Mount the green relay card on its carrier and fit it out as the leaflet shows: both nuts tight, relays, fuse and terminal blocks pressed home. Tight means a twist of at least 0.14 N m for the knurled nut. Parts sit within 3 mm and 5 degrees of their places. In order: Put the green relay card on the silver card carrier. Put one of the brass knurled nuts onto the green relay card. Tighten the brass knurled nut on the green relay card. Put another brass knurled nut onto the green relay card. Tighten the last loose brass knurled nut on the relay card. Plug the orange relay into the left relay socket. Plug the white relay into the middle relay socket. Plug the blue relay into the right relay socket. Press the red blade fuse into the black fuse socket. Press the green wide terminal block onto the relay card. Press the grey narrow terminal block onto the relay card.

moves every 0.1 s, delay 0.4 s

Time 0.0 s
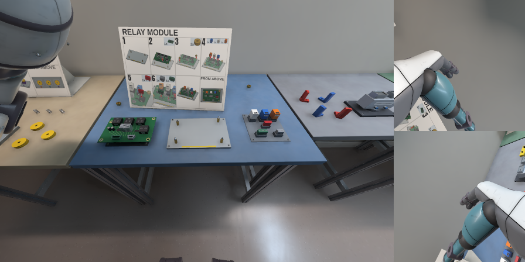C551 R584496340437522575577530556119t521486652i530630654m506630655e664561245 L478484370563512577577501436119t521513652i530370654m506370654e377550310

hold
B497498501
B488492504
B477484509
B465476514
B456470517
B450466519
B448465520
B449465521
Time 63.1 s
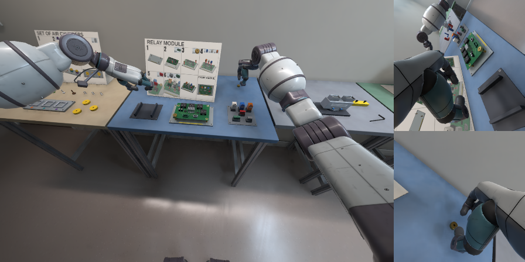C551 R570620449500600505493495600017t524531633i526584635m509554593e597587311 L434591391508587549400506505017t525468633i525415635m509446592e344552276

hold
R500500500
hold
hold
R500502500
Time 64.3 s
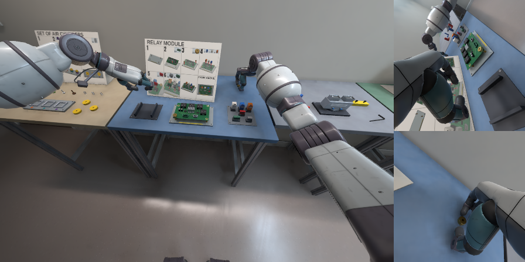C551 R570625449500600505493495600017t524532633i526584635m509554593e597589310 L434590391508587550400506505017t525468633i525415635m509446592e344552276

R500499500i500495500
Rt500501500
Rt500502500i500495500
Rt500503500i500495500
Rt500499500i500499500
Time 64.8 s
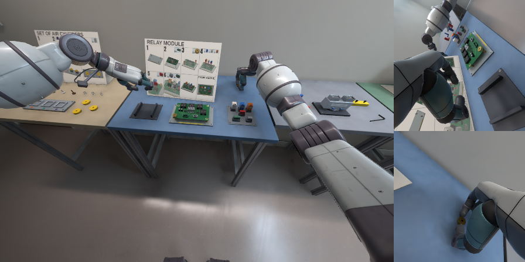C551 R571625449500600505493495600008t524537633i526577635m509554593e597589310 L434590391508587549400506505017t525468633i525415635m509446592e344552276

Rt500501499i500499499m500500498
Rt501503498i501497498m500499496
R500497500t501505498i501496498
R500491500i501496498m500500496
R500481500t501506499i501494498m500500496
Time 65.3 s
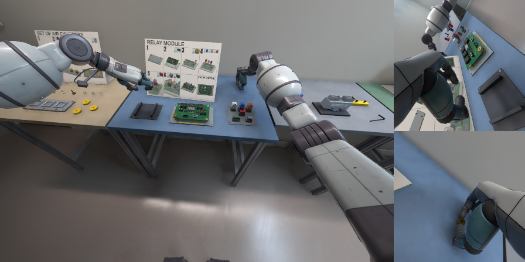C551 R571625449500600505493495600007t524537633i527575636m509554593e597589310 L434590391508587549400506505017t525468633i525415635m509446592e344552276

R500473499m500500496
R497467491500499500500m500500496e511492499
R492466478500497500500m500500496e520498491
R487474463500494500500
R483487453500492501500m500500496
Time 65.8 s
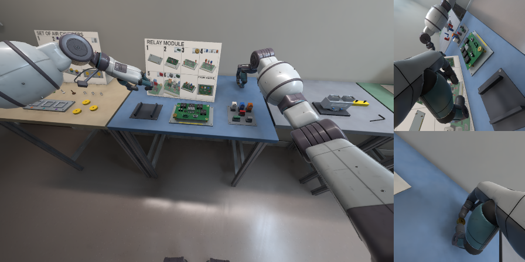C551 R571619449500600505493495600004t524538633i527574635m509554586e597587311 L434590391508587549400506505017t525468633i525415635m509446592e344552276

R479498448499491501500
R476502447498491501500
R472501449498490500500m500502498
R469501451499490500500
R465501453499490501500
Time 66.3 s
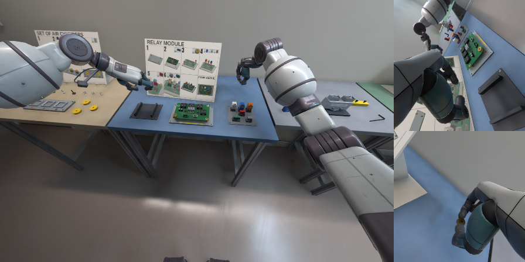C551 R564608431500600507483493598004t524538633i527574635m509554581e609592302 L434590391508587550400506506017t525468633i525415635m509446592e344552276

R462501456498490501500e506510487
R457501461498489501500e501508493
R453501466498489501500
R449502471498490500500
R447500477499490500500
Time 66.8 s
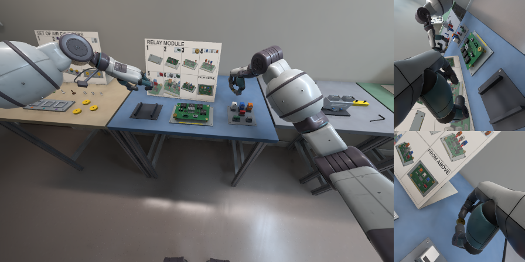C551 R548608407499600507467493594005t524538633i527574635m509556579e616601291 L434590391508587549400506506017t525468633i525415635m509446592e344552276

R450502483499491501500
R458507489499493501500
R471511494500495500500
R484513497500497500500
R495511499
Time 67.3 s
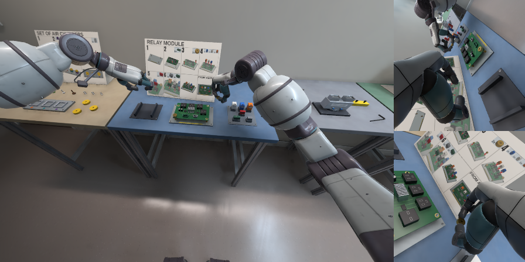C551 R521609392497600505450494587005t524538633i527574635m509556579e609604293 L434590391508587549400506505017t525468633i525415635m509446592e344552276

R499506499
hold
R500500500
hold
hold
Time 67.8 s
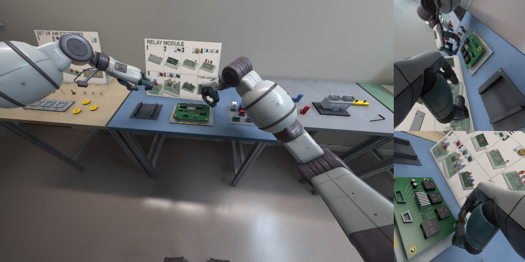C551 R515614391497600505447495585005t524538633i527574635m509556579e605607294 L434590391508587549400506505017t525468633i525415635m509446592e344552276

R500501500
R500502499
R500502499
R500502500
R500503500
R500505500
R500505500
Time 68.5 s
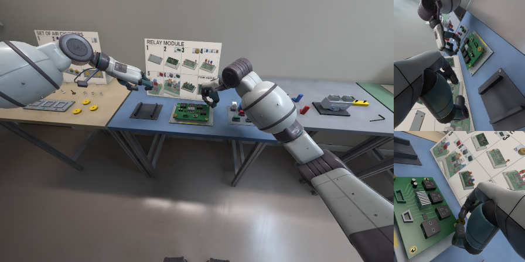C551 R515614391497600505447494585005t524538633i527574635m509556579e605608293 L434590391508587549400506505017t525468633i525415635m509446592e344552276

R500504500
R500503500
R500502500
R500501500
hold
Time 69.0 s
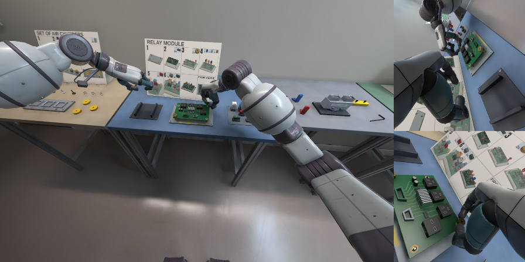C551 R515616391497600505447495585005t524538633i527573635m509556579e605608292 L434590391508587549400506505017t525468633i525415635m509446592e344552276

hold
Rt500503499i500497499
Rt500500501i500499500
Rt500499500i500501500
hold
Rt500499500i500501500
Rt500499500i500501500
Rt500494501i499505500m500500501
Ri499508499m500499506
Rt500497499i499506499m500498509
Rt500502499i499502500m500498509
Rt500504499m500500507
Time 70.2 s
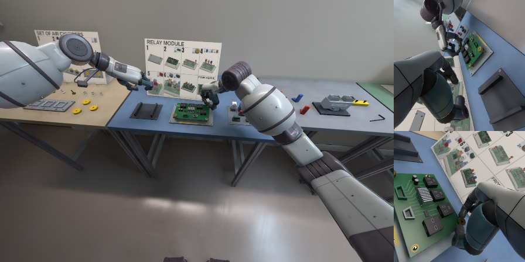C551 R515617391497600505447495585010t524535634i527576636m509556579e605609292 L434590391508587549400506505017t525468633i525415635m509446592e344552276

R500499499i500499500m500501505
R500499493m500501504
R498500484
R501500486
R507500499
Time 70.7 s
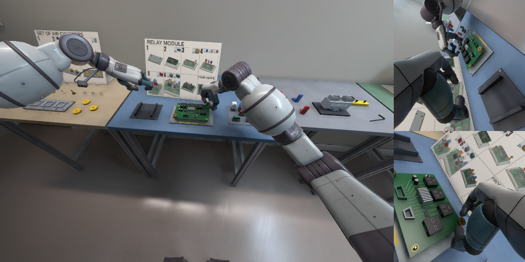C551 R515617391497600505447495585013t524534633i526582635m509554590e605609292 L434590391508587549400506505017t525468633i525415635m509446592e344552276

R514500508
R521501506
R515501508i500496499
R497501519i501493498
R481500519i501494498
